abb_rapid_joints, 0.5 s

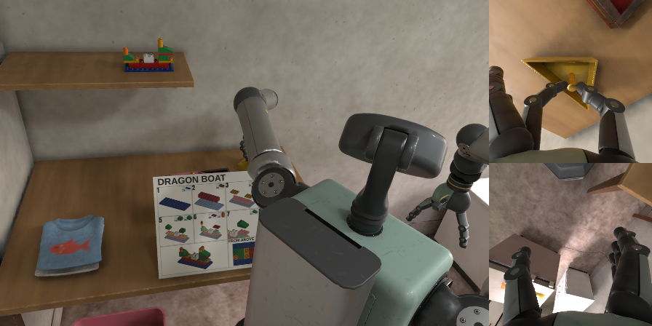R joints 122 15 -100 99 -84 30 83, 485 -26 216, 0 0 -100, 0 100 0, 126, tips 0 -75 145, 23 74 147, 0 74 147, -23 74 147. L joints -53 120 10 56 -58 39 8, 460 722 50, 0 0 -100, -21 98 0, 11, tips 0 18 145, 23 -99 132, 0 -11 146, -23 -99 132. Torso joints 600. Base. Camera -514 -231 929, 59 60 -55, 75 -66 8
T_ROB_R: MoveAbsJ [121.6,14.8,-100.2,98.8,-83.6,29.8,83.0], vmax, fine, tool0;
T_ROB_R: g_MoveTo 126.1;
T_ROB_R: Set_thumb [0.0,-75.3,145.1];
T_ROB_R: Set_index [23.0,73.7,146.7];
T_ROB_R: Set_middle [0.0,73.7,146.7];
T_ROB_R: Set_ring [-23.0,73.7,146.7];
T_ROB_L: MoveAbsJ [-52.6,120.4,10.1,56.5,-57.8,39.5,8.0], vmax, fine, tool0;
T_ROB_L: g_MoveTo 11.0;
T_ROB_L: Set_thumb [0.0,17.8,144.5];
T_ROB_L: Set_index [23.0,-98.6,132.1];
T_ROB_L: Set_middle [0.0,-10.9,146.2];
T_ROB_L: Set_ring [-23.0,-99.3,131.8];
Set_torso [600.1];
Set_base [0.0,0.0,0.0];

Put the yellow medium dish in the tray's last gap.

T_ROB_R: Set_index [23.0,73.6,146.8];
T_ROB_R: Set_middle [0.0,73.6,146.8];
T_ROB_R: Set_ring [-23.0,73.6,146.8];
T_ROB_L: MoveAbsJ [-47.3,122.0,7.2,56.5,-61.8,41.3,5.6], vmax, fine, tool0;
T_ROB_L: g_MoveTo 0.0;
T_ROB_L: Set_thumb [0.0,7.5,140.7];
T_ROB_L: Set_index [23.0,-86.2,140.5];
T_ROB_L: Set_middle [0.0,4.1,139.9];
T_ROB_L: Set_ring [-23.0,-86.9,140.3];
